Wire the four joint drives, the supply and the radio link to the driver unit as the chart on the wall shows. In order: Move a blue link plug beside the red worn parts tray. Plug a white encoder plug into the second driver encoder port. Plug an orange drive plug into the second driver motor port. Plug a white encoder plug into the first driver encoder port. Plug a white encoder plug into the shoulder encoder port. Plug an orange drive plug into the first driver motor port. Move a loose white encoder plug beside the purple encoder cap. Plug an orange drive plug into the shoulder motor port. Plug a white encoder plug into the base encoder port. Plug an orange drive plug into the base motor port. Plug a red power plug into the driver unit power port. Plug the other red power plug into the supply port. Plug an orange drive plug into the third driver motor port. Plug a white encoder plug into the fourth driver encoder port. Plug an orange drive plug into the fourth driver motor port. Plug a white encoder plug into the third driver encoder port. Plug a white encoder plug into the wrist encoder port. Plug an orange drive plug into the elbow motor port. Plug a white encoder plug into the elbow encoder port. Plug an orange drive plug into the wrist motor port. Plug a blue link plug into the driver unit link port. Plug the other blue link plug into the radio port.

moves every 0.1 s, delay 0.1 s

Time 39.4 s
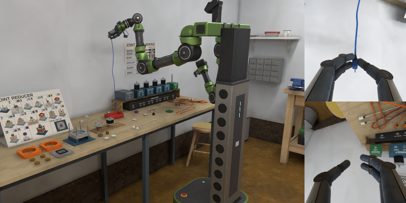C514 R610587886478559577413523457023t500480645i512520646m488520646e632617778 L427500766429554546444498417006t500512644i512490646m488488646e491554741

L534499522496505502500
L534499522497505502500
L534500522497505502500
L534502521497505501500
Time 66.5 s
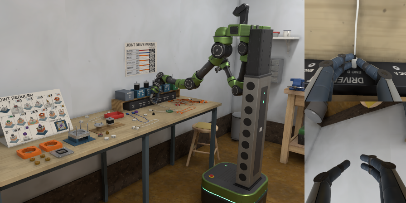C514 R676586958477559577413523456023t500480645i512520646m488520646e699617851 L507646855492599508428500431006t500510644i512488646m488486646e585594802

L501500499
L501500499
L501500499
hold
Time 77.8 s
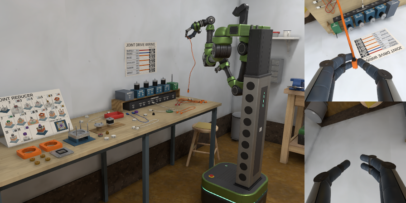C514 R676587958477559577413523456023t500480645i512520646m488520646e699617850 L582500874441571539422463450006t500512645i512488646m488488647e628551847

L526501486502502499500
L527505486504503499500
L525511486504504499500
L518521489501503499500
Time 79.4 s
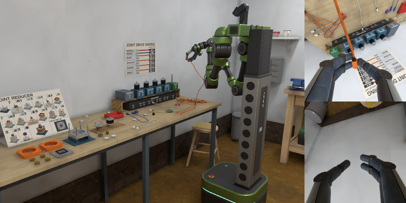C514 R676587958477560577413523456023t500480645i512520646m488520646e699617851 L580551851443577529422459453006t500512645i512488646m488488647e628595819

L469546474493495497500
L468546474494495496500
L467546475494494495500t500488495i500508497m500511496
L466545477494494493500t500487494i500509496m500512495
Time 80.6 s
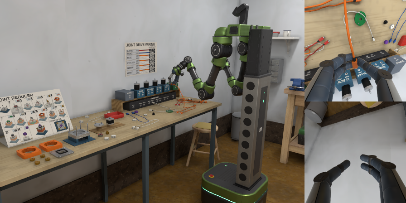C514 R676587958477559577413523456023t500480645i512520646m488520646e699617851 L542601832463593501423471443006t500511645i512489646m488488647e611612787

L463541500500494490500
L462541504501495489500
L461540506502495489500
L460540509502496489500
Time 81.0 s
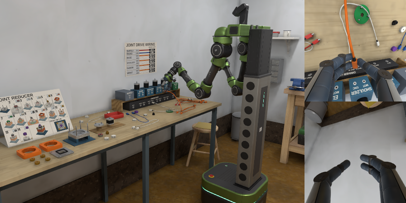C514 R676587958477559577413523456023t500480645i512520646m488520646e699617851 L529617832477597499425481437006t500511645i512489646m488488647e605610787

L460540512502496489500
L462541514502496488500
L466541514502495488500
L473538512502496491500
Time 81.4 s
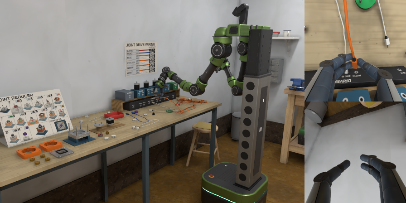C514 R676586958477559577413523456023t500480645i512520646m488520646e699617850 L515633837492600499426494433006t500511645i512489646m488488647e594604791

L480533509501498495500
L487524507501500498500
L492515504
L496507502
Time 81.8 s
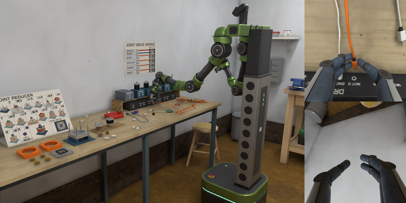C514 R676586958477559577413523456023t500480645i512520646m488520646e699617850 L507645840500600500428500431006t500511645i512489646m488488647e586598795

Lt500489495i500508497m500511496
Lt500491497i500506498m500509497
hold
Lt500491496
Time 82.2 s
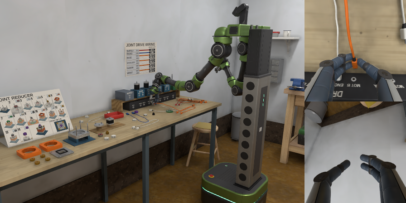C514 R676586958477559577413523456023t500480645i512520646m488520646e699617850 L507646841499600500428500431006t500512645i512488646m488488647e585597796

hold
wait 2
L501499500
hold
hold
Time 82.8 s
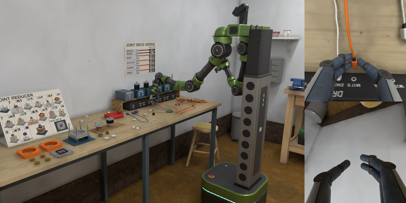C514 R676586958477559577413523456023t500480645i512520646m488520646e699617850 L507646841499600500428500431006t500512645i512488646m488488647e585598796

hold
L499500500503501502500
L498501501505502505500
L496502502509504507500
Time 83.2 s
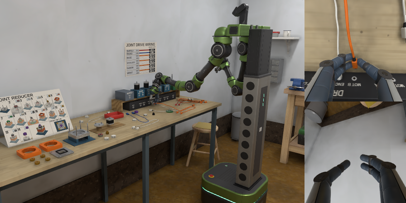C514 R676587958477559577413523456023t500480645i512520646m488520646e699617850 L506646841498600502427500431006t500512645i512488646m488488647e585598796

L495502504511505509500
L493502505513506511500
L493501506513507512500
L494501505512506510500
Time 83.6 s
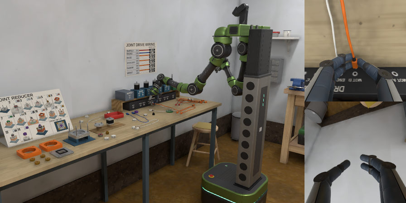C514 R676586958477559577413523456023t500480645i512520646m488520646e699617850 L504647843487598516423501436006t500512645i512488646m488488647e590603791

L495500504509505508500
L496500503506502505500
L496499503
L496499503
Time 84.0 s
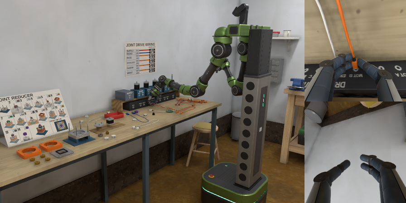C514 R676586958477559577413523456023t500480645i512520646m488520646e699617850 L502647845480594527420500440006t500512645i512488646m488488647e594606786

L497500503
L498499502t500490496i500507497m500510496
Lt500489495i500509496m500511495
Lt500487495i500510496m500513495
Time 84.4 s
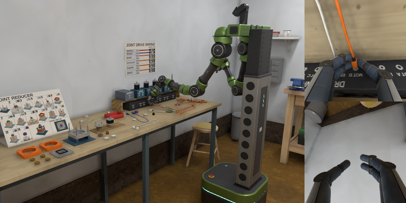C514 R676586958477559577413523456023t500480645i512520646m488520646e699617850 L501647846479594528420500440006t500511644i512488646m488488647e593606787

Lt500487494
Lm500513495
Lt500486494i500510496
L497498502i500511496
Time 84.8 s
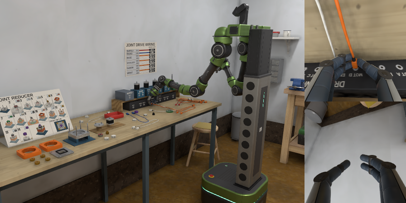C514 R676586958477559577413523456023t500480645i512520646m488520646e699617851 L501647846479594528420500440005t500511644i512488646m488488647e593606787

L496498503
L494498505
L494498505m500514494
L493497506
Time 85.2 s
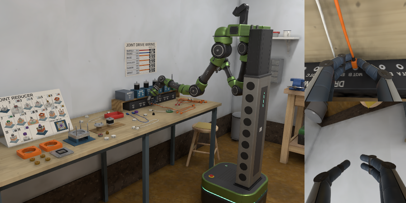C514 R676586958477559577413523456023t500480645i512520646m488520646e699617851 L500647847480594527420500440005t500510644i512488646m488488647e592605788

L493497507
L494497506
hold
L495497504
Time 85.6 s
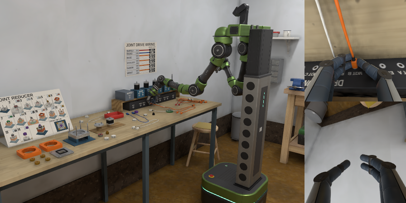C514 R676586958477559577413523456023t500480645i512520646m488520646e699617851 L499647847480594527420500440005t500510644i512488646m488488647e591604789

L495498504
L497498502501500501500
L499498501
L501499500
L502499499
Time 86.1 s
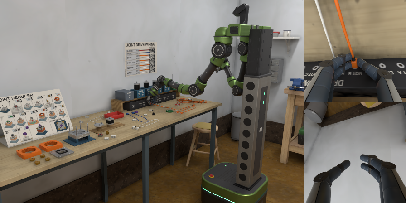C514 R676586958477559577413523456023t500480645i512520646m488520646e699617851 L499647847480594527420500440005t500510644i512488646m488488647e591604788

hold
hold
hold
Lt500488495i500509496m500512495
Lt500497498i500502498m500504497
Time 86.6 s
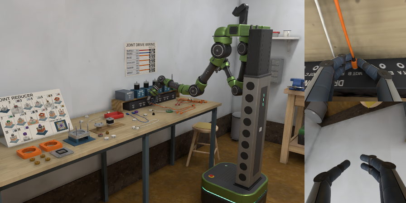C514 R676586958477559577413523456023t500480645i512520646m488520646e699617851 L500647847479594528420500440005t500511644i512489646m488488647e592605788

Lt500507500i500494500m500495499
Lt500510501i500492501m500492500
Lt500510501i500491501m500492500
Lt500506501i500495501m500495501
Li500498500
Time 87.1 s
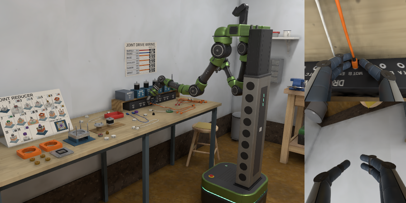C514 R676586958477559577413523456023t500480645i512520646m488520646e699617850 L500647847479594528420500440020t500519645i512482647m488482646e592605788

hold
L501493499
L502482499
L506468494
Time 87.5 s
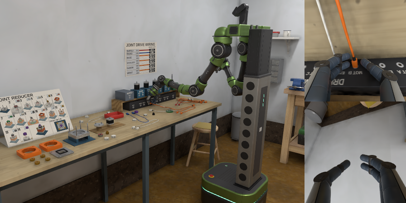C514 R676587958477559577413523456023t500480645i512520646m488520646e699617850 L500646847479594528420500440024t500522645i512480647m488480647e592605788

L514457487502500502500
L523452478503500503500
L530453472504500503500
L535456468504500503500
